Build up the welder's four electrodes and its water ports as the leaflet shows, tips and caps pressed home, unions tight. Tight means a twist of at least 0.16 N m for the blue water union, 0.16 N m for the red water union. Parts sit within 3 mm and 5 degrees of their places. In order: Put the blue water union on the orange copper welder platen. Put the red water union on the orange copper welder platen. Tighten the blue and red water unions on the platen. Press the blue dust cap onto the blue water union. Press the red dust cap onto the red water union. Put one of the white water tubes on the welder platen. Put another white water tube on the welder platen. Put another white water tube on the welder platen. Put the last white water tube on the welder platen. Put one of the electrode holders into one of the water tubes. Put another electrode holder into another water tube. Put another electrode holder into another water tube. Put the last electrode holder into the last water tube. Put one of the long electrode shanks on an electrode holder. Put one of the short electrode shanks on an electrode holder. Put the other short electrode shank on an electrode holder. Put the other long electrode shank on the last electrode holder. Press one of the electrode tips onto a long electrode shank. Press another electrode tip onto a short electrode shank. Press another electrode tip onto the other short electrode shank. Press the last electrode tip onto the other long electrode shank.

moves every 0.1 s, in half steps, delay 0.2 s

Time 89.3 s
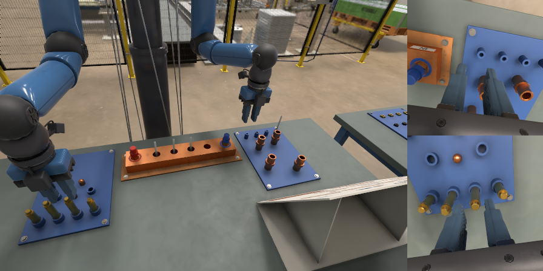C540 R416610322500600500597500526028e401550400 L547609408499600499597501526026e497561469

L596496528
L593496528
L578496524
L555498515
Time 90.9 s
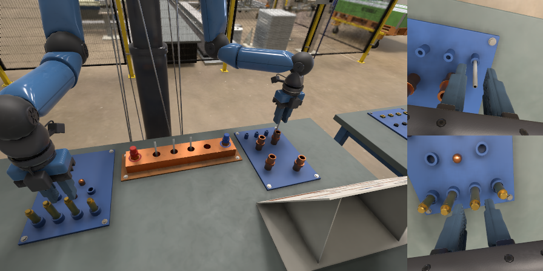C540 R416610322500600500597500526028e401550400 L576619417500600500597500526026e510560461

hold
hold
L500500500500500500474
L500500500
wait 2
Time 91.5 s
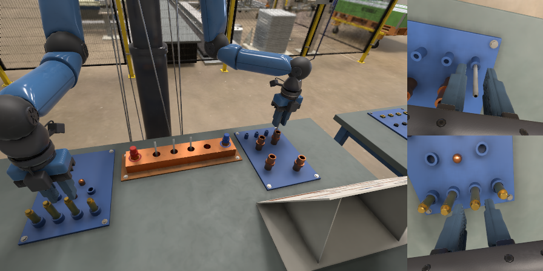C540 R416610322500600500597500526028e401550400 L576620417500600500597500526026e510560461

hold
hold
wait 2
L500478500
L497452500
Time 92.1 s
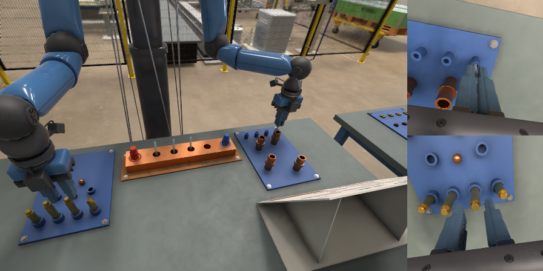C540 R416610322500600500597500526028e401550400 L576620417500600500597500526005e510560461

L485434496
L467430491
L436448481
L407476472
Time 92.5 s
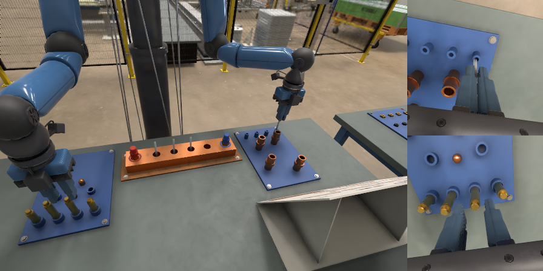C540 R416610322500600500597500526028e401550400 L574609416500600500597500526005e508560462

L396498470
L393508470
L395512468
L395512466
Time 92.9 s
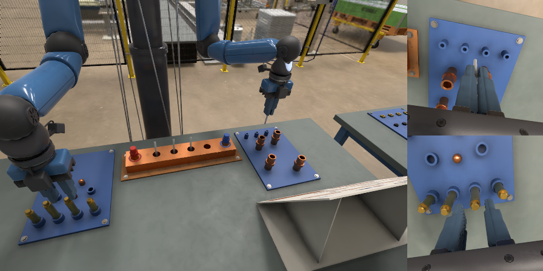C540 R416610322500600500597500526028e401550400 L554605410500600500597499526005e498561468

L397512465
L396514460
L397514455
L401512452
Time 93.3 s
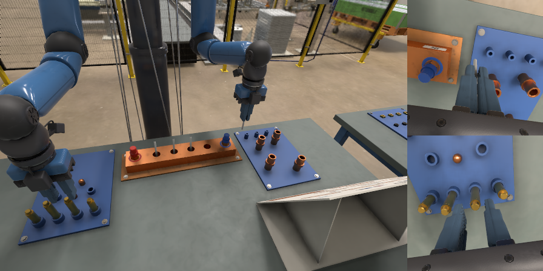C540 R416610322500600500597500526028e401550400 L531607403501600500597499526005e495561473

L409510447
L419510444
L441508454
L463506465
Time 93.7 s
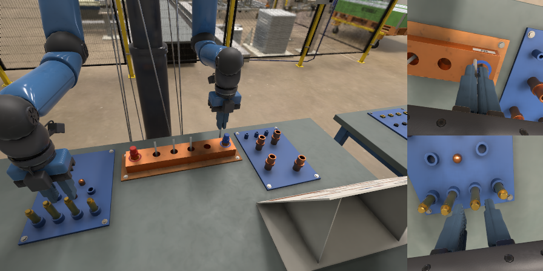C540 R416610322500600500597500526028e401550400 L510610392501600500597499526005e497561469

L482504481
hold
hold
hold
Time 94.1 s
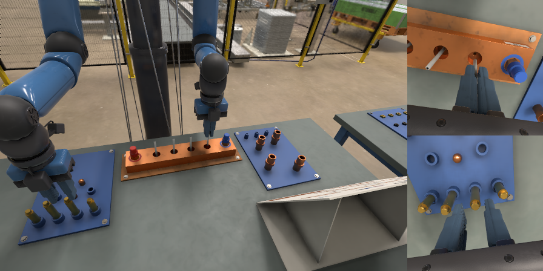C540 R416610322500600500597500526028e401550400 L503611385500600500597500526005e497561465

L501510502
L501522502
L500530500
L500532500
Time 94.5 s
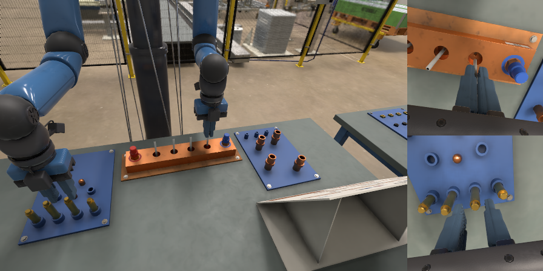C540 R416610322500600500597500526028e401550400 L503612386500600500597500526005e497561465

L498526501
L498518501
L500514500
L500514500
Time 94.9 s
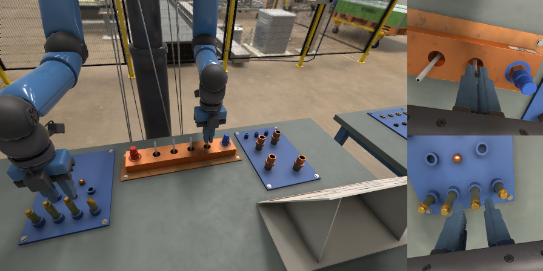C540 R416610322500600500597500526028e401550400 L503619386500600500597500526005e497561465

hold
hold
L500502500500500500525
hold
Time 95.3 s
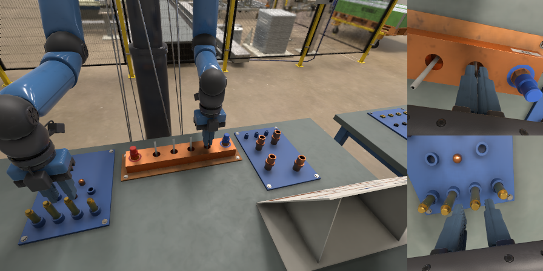C540 R416610322500600500597500526028e401550400 L503621386500600500597500526005e497561465

hold
hold
hold
hold
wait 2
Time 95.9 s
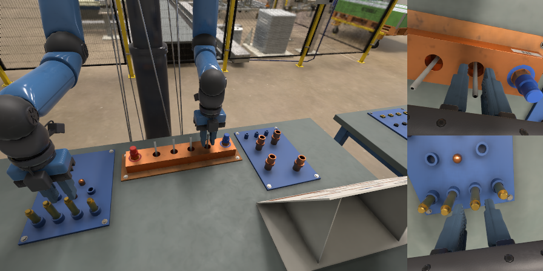C540 R416610322500600500597500526028e401550400 L503621386500600500597500526030e497561465

L502496499
L507492483
L515486465500500500508
L528486453
